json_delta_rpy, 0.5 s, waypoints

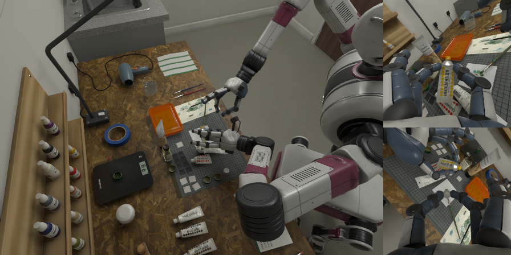R 591 116 147, 25 74 -63, 89 8 45, 10, tips 0 -15 144, 23 82 143, 0 13 146, -23 84 142. L 619 222 116, 98 -6 -20, -16 -82 -55, 20, tips 0 20 145, 23 -78 145, 0 -18 146, -23 -78 145. Camera 439 703 842, 26 -53 -80, -90 -43 -1

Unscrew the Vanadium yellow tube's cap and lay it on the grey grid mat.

{"right": {"position": {"x": 10.8, "y": -12.0, "z": -29.4}, "rotation": {"roll": -7.5, "pitch": 8.6, "yaw": -9.2}, "grip": 0.00, "thumb": {"thumb_x": 0.0, "thumb_y": 3.3, "thumb_z": -1.6}, "index": {"index_x": 0.0, "index_y": -0.1, "index_z": 0.1}, "middle": {"middle_x": 0.0, "middle_y": -5.6, "middle_z": -2.1}, "ring": {"ring_x": 0.0, "ring_y": -0.1, "ring_z": 0.1}}, "left": {"position": {"x": -2.6, "y": 11.2, "z": -17.1}, "rotation": {"roll": -11.1, "pitch": 16.4, "yaw": 20.0}, "grip": 0.05, "thumb": {"thumb_x": 0.0, "thumb_y": -13.0, "thumb_z": -4.0}, "index": {"index_x": 0.0, "index_y": -0.1, "index_z": -0.2}, "middle": {"middle_x": 0.0, "middle_y": 19.0, "middle_z": -8.0}, "ring": {"ring_x": 0.0, "ring_y": -0.1, "ring_z": -0.1}}}
